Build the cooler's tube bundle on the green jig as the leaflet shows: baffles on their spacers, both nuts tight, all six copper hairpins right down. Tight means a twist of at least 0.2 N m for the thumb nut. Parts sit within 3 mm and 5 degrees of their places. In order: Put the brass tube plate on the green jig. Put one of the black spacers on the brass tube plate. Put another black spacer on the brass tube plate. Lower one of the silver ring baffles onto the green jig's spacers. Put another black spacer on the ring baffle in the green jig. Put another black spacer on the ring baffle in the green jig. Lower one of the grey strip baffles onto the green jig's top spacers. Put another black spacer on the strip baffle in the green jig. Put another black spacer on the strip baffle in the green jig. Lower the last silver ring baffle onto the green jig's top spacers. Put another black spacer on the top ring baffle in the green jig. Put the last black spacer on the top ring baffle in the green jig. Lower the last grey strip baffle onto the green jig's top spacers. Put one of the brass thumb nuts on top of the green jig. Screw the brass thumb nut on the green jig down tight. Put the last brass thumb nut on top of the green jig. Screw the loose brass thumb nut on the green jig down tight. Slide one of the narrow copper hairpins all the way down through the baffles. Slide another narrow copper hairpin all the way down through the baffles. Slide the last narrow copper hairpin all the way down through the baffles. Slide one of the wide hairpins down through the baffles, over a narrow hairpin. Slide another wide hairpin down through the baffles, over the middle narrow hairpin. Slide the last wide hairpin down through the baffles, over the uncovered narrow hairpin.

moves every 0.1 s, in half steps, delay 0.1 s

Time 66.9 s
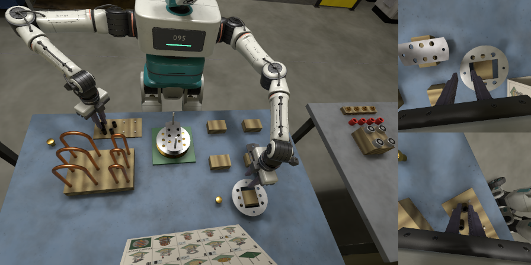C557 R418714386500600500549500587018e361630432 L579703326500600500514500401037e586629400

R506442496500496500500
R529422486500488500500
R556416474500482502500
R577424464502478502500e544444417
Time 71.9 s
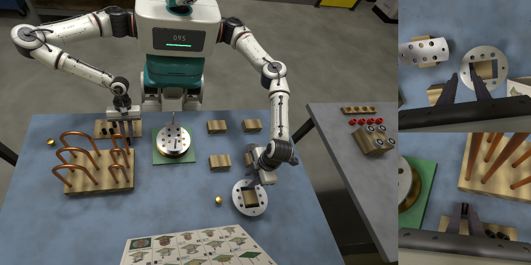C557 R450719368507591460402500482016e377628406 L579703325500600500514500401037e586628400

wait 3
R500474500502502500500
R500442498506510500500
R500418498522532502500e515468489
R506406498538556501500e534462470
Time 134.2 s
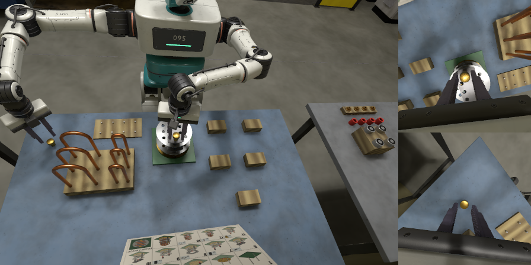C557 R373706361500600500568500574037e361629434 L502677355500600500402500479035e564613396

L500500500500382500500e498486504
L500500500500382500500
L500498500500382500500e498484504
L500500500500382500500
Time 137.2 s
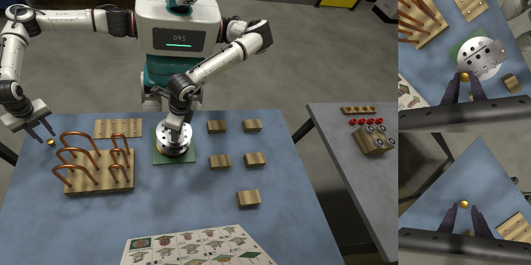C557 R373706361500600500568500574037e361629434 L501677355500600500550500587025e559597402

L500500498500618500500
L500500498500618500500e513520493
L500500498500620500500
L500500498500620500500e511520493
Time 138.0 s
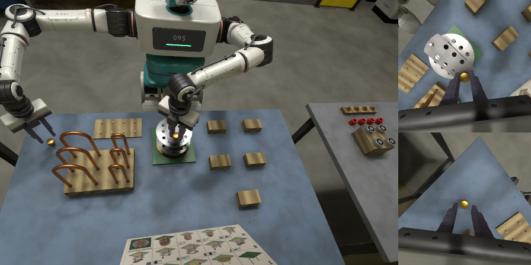C557 R373706361500600500568500574037e361629434 L502677355500600500573500432025e563606399

L500500498500618500500
L500500498500618500500e504516496
L500500498500618500500
L500500498500620500500e504514496
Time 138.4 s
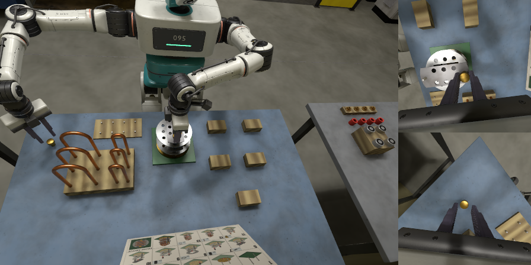C557 R373706361500600500568500574037e361629434 L502677355500600500493500400025e564610397

L500500498500620500500
L500500498500618500500e502514496
L500500498500618500500
L500500500500618500500e502510498
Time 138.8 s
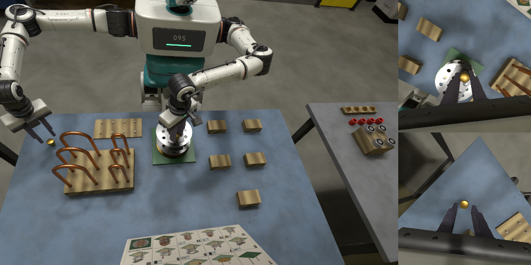C557 R373706361500600500568500574037e361629434 L502677355500600500418500443025e564613396

L500500500500618500500
L500500500500618500500e502510498
L500500498500618500500
L502500498500612500510
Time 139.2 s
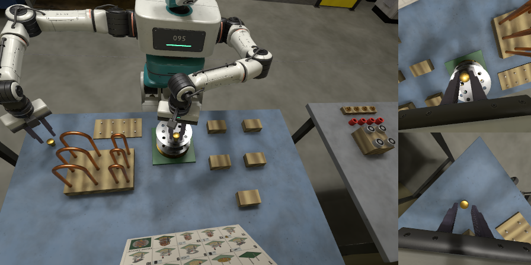C557 R373706361500600500568500574037e361629434 L501677355500600500404500529025e564615396

L502500498500570500500e500504498
L502500498500524500500
hold
L500500500
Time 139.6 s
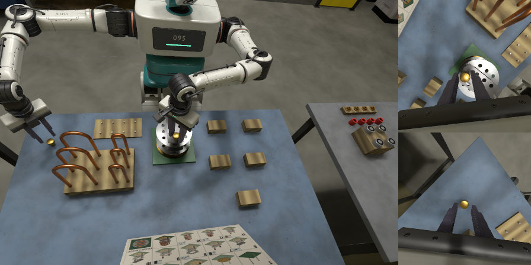C557 R373706361500600500568500574037e361629434 L502677355500600500418500557035e565616396

hold
hold
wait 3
L500500500500450500500
L500500500500400500500e498490502
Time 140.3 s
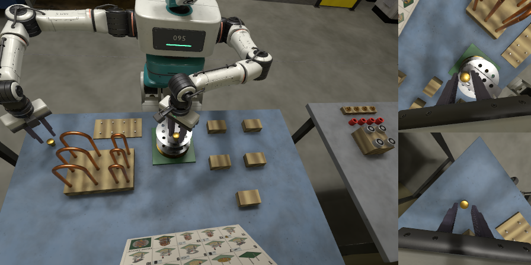C557 R373706361500600500568500574037e361629434 L502677355500600500415500553035e565616396

L500500500500384500500
L500500500500382500500e500486504
L500500500500382500500
L500500502500382500500
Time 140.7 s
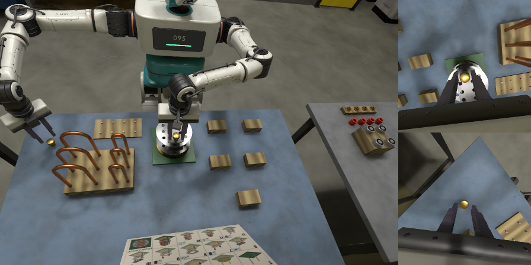C557 R373706361500600500568500574037e361629434 L502677355500600500405500468035e564613396

L500500500500382500500e498486504
L500500500500380500500
L500500500500380500500e496484504
L500500500502382500500
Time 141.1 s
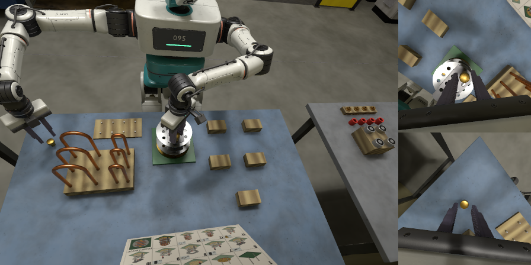C557 R373706361500600500568500574037e361629434 L502677355500600500466500406035e564610397

L500498500502382500500e499482508
L500500500500382500500
L500500500500382500500
L500500500500382500500e496482506
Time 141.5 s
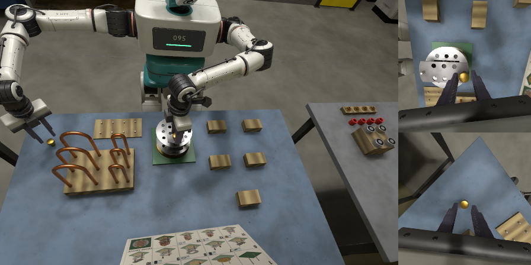C557 R373706361500600500568500574037e361629434 L502677355500600500552500414035e563607398

L500500500500382500500
L498500502500382500500e493480508
L500502500500382500500
L500500500500382500500e491478509
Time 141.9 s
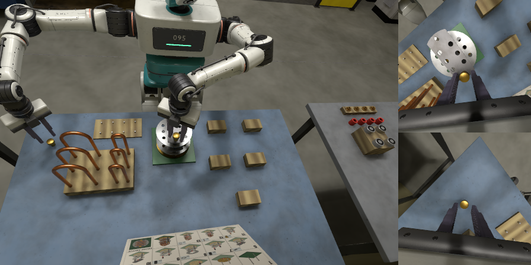C557 R373706361500600500568500574037e361629434 L502677355500600500599500487035e562603400

L500500500500382502500
L500498500500382502500e491476511
L500500500500382500500
L500498500500382500500
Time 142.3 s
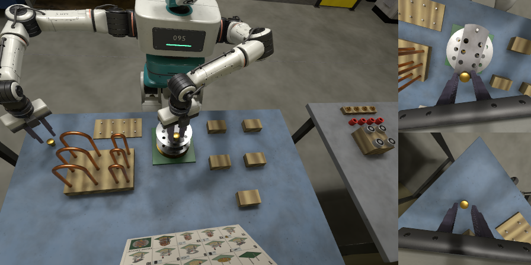C557 R373706361500600500568500574037e361629434 L502677355500600500572500569035e559598402

L500500500500382500500e485476511
L500500500500390502479
L500498500500430500500
L500500500
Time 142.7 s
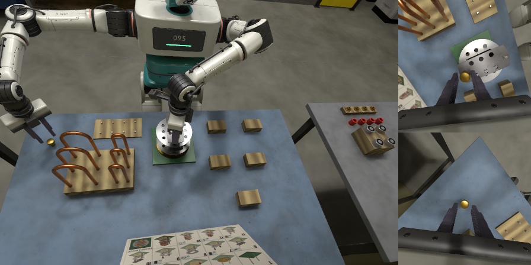C557 R373706361500600500568500574037e361629434 L502677355500600499498501600035e557594404

hold
L500500498500500502500
hold
hold
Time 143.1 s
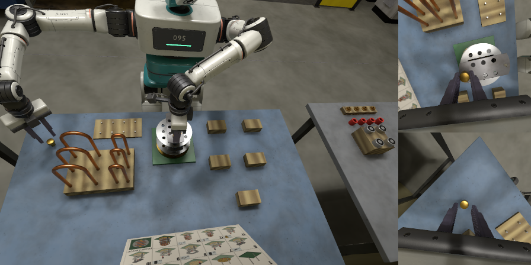C557 R373706361500600500568500574037e361629434 L502677355500600500494500600025e557594404

hold
L500500498500550500500e504506496
L500500498500600500500
L500500498500618500500e515522489
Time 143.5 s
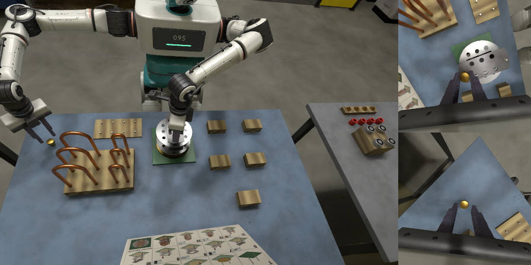C557 R373706361500600500568500574037e361629434 L502677355500600500530500595025e558596403

L500500498500618500500
L500500498500618500500e513522491
L500500498500618500500
L500500498500618500500e511520493
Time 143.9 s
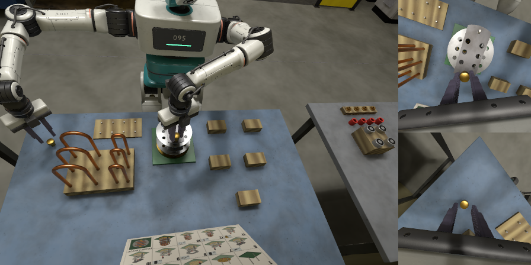C557 R373706361500600500568500574037e361629434 L502677355500600500593500537025e561601400

L500500498500620500500
L500500500500620500500e509520493
L500500500500618500500
L500500500500618500500e506518494
